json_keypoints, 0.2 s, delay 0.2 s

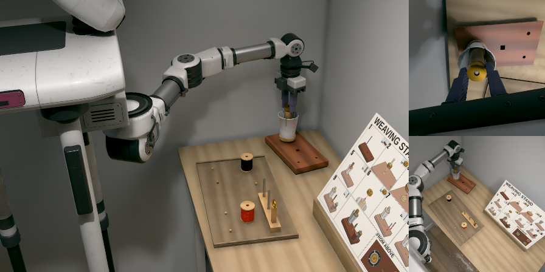R 801 353 1002, 0 0 -100, 31 -95 0, 31. Base. Camera 207 -1185 1857, 16 85 -51, 98 -21 -4
{"arm": {"points": [801.1, 353.0, 1121.7, 793.3, 377.4, 1001.8, 808.9, 329.0, 1001.7]}, "base": [0.0, 0.0, 0.000]}

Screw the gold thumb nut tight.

{"arm": {"points": [800.9, 353.1, 1121.9, 791.0, 384.5, 1001.9, 811.0, 321.9, 1001.9]}}
